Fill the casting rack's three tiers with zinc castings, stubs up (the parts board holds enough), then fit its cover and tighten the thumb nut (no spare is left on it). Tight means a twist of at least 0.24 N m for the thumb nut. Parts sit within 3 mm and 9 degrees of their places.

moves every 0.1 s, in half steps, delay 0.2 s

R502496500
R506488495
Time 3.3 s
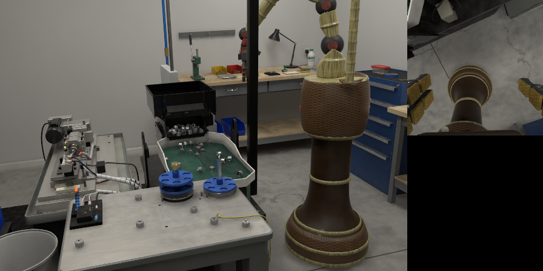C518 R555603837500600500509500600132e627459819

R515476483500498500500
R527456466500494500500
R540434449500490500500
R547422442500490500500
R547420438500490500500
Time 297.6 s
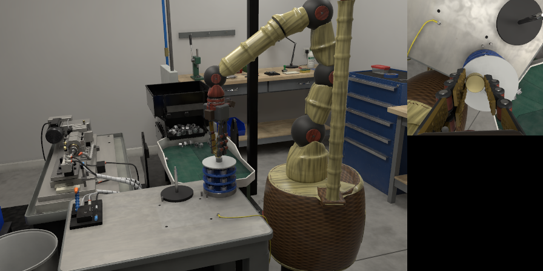C518 R503625585500600500426500568030e594505591

R507486532500464500500
R506494531500466500500
R504510525502476499500
R504520515503488500500
R502514506501494502500
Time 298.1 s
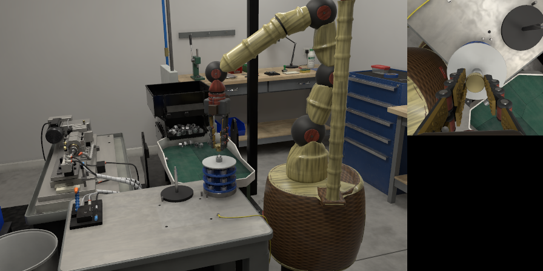C518 R504623593500600499408500540030e597505590

hold
hold
hold
R501502502
R502508503
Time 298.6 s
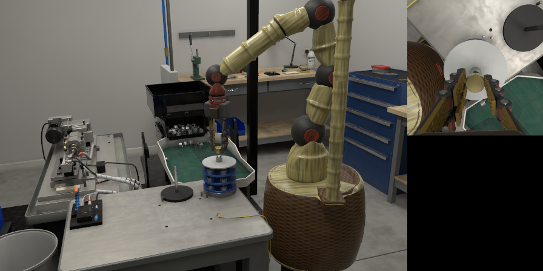C518 R505626594499600500407499536030e596506590

R502510503
R504508502
R504506502
R502504503
hold
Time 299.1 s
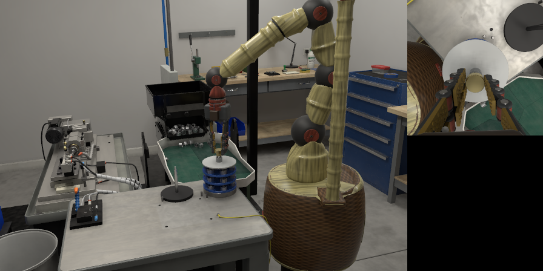C518 R505629595499600500407499537030e595506590

R504500502
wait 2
R504500502499532498500
R504500502499564498500
R504500502500586500500
R504500502499598498500
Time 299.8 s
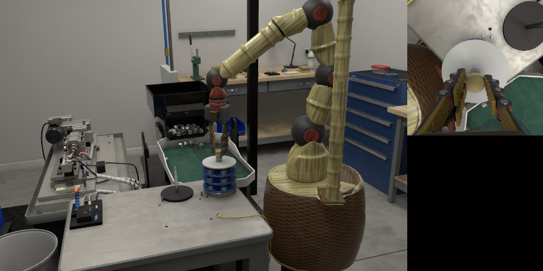C518 R505629595499600500411499545030e594506590

R504500502499604498500
R504500502500606500500
R504500502499606498500
R504500502499606498500
R504500502500606500500
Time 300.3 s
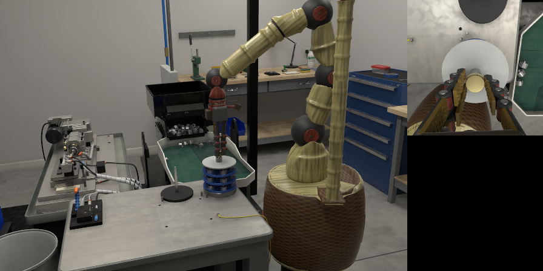C518 R504629595499600500480500598030e594506590

R506500501500606500500
R504500499500606500500
R504500499500606500500
R504500499500604500500
R503500500500604500500
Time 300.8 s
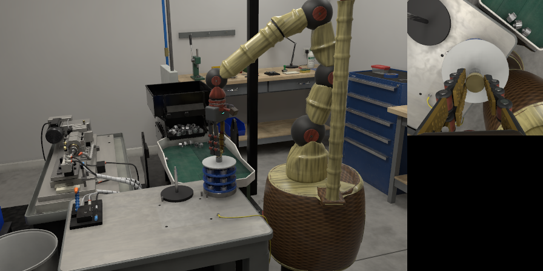C518 R504629595500600500571500571030e594506590

R503500500500606500500
R503500500500606500500
R503500500500606500500
R503500500500606500500
R503500500500606500500
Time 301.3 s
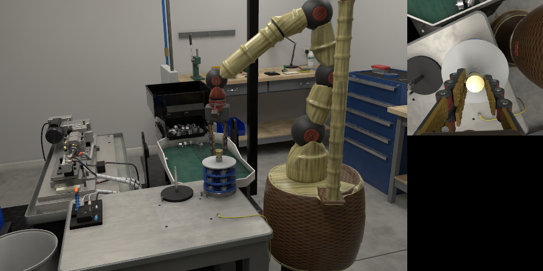C518 R505630595500600500598500480030e594506590

R503500500500604500500
R503500500500592500500
R503500500500576500500
R503500500500544500500
R503500500500516500500
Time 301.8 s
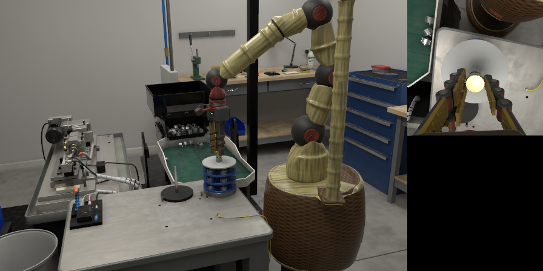C518 R505630595500600500541500409030e594506590

hold
hold
R503496500
hold
hold
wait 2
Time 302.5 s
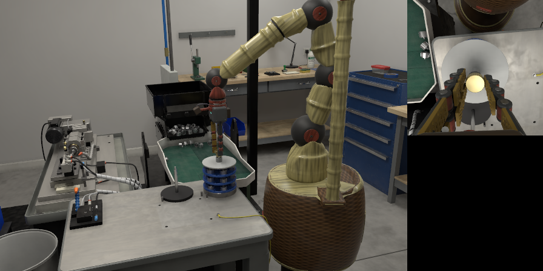C518 R505630595500600500522500403030e594506590

hold
hold
hold
R503496500500500500510
R503498500500500500508
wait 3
R501498502500480500500
R501500502498450501500
R501500502498424501500
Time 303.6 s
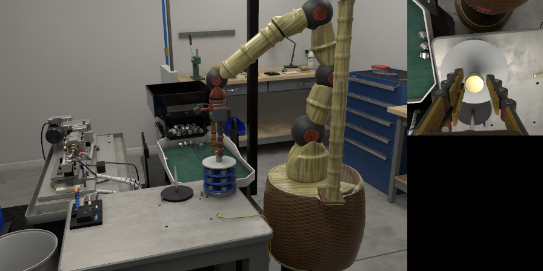C518 R505630594500600500522500403038e594506590

R502498503500406500500
R501496502500398500500
R501498502500396500500
R504498502500396500500
R504498502500396500500
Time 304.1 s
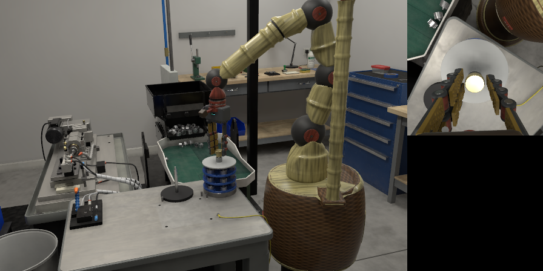C518 R505630594500600500581500442038e594506590

R501496502500394500500
R501496502500394500500
R501498502500396500500
R504498502500396500500
R504498502500396500500
